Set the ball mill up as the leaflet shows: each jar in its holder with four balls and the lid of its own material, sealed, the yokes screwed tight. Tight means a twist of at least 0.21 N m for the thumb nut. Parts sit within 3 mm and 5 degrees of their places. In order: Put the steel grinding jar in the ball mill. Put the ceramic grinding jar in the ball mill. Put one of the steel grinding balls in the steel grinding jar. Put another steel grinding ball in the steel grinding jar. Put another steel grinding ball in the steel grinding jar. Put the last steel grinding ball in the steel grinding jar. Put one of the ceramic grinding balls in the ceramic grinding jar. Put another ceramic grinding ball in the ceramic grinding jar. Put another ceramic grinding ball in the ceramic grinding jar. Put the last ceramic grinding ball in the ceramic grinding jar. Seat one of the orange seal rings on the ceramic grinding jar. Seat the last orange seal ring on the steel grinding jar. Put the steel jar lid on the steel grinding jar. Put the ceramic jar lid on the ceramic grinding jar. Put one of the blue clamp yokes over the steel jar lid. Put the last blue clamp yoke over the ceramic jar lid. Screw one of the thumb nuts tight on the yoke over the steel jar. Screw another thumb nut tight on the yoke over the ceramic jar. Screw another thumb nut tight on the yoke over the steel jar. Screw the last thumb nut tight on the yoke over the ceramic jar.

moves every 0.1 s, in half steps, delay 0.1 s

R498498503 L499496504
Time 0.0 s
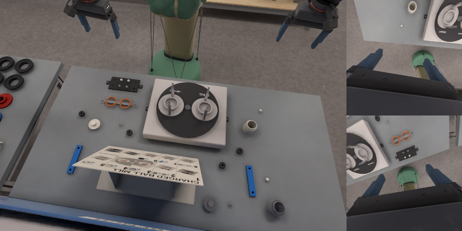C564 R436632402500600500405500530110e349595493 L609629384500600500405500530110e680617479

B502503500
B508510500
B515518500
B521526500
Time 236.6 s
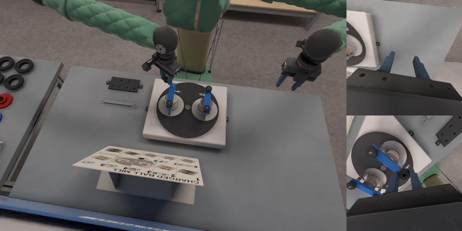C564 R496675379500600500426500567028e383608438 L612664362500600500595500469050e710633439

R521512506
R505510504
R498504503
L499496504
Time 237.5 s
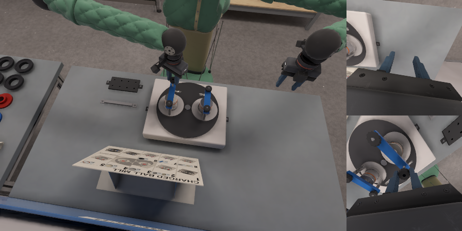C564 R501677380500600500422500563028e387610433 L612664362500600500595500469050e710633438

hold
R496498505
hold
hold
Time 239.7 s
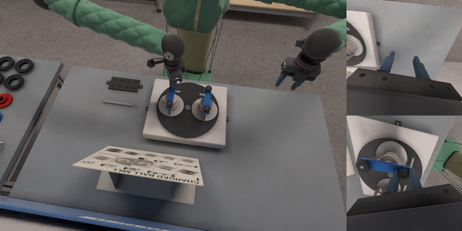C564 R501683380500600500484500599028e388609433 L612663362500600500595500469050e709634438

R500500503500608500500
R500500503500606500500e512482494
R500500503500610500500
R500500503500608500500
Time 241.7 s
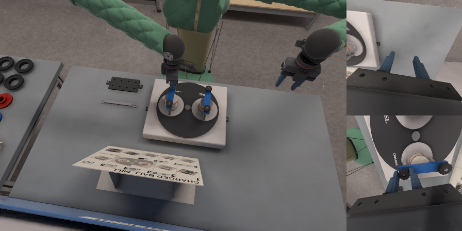C564 R501683380500600500494500400028e396585437 L612663362500600500595500469050e709633438

hold
hold
hold
R500498503500492500500e507504491
R499496504500454500500e500516490
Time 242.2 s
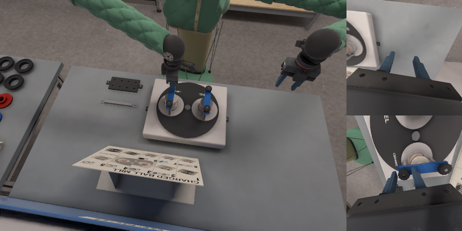C564 R501684379500600500493500400039e396585436 L612663362500600500595500469050e709633438

R499496504498414499500
R498498503498396499500
R499498502500392500500e494540485
R499498502500392500500
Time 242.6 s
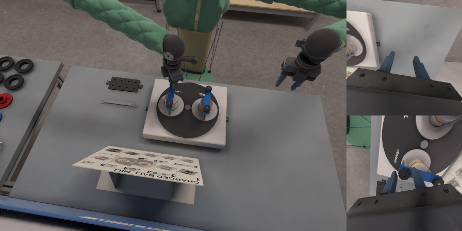C564 R501683380500600500545500411039e393590436 L612663362500600500595500469050e709633438

R500498503500392500500
R500498503500394500500e496532489
R498498503498392499500
R498496503498394499500
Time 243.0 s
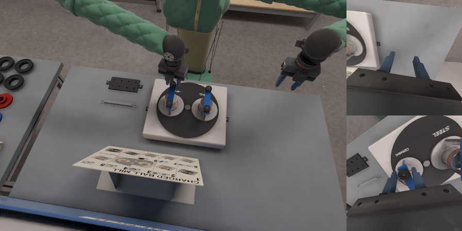C564 R501684379500600501596500472039e391596435 L612663362500600500595500469050e709633438

R498498503500392500500e499532489
R500498503500392500500
R500498503498394499500
R499498502498392499500e499528492
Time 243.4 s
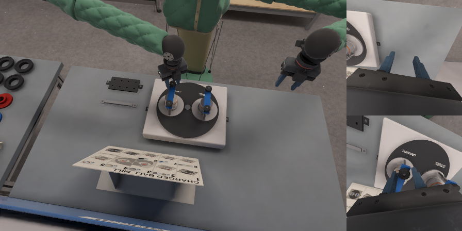C564 R501683379500600500587500549039e389602434 L612663362500600500595500469050e709633438

R499498502500394500500
R499498504500392500500
R499498504498392499500e502526491
R499498502498394499500
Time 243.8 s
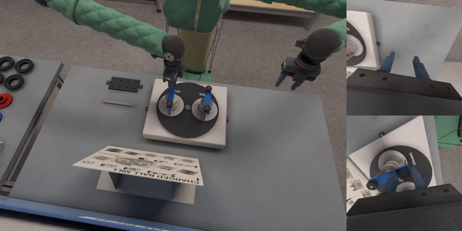C564 R501684380500600501524499597039e388608433 L612663362500600500595500469050e709633438

R499498502500392500500
R498498503500392500500e502526491
R498496503498394499500
R498496503498394499500
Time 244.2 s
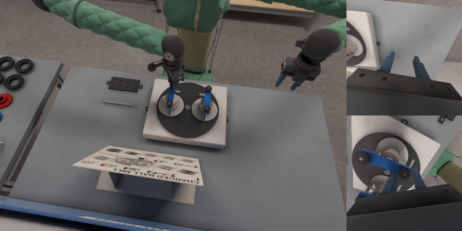C564 R501684379500600500446500584039e387612433 L612663362500600500595500469050e709633438

R499498502499396502500e505520491
R500498503499394502500
R500498503500390500500
R499498502500394500500e503520492
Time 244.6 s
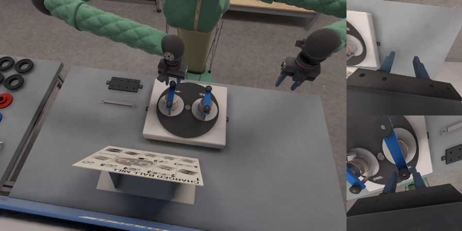C564 R501683379500600500402500519039e386615432 L612663362500600500595500469050e709633438

R498496503500394500500
R499496504500392500500e506516492
R500498503500402500500
R499498502500438500500
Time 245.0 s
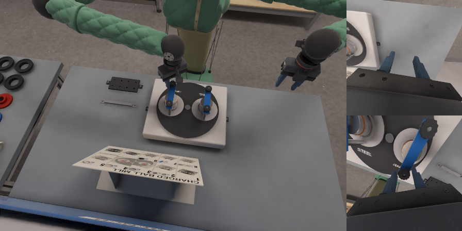C564 R501683380500600500418500443039e386619432 L612663362500600500595500469050e709633438

R499498502498478499500
hold
hold
hold
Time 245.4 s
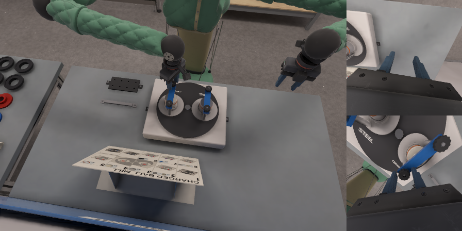C564 R501684379501600500437500422039e386620432 L612663362500600500595500469050e709633438

hold
hold
R500496503
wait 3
R498498503500500500461
hold
hold
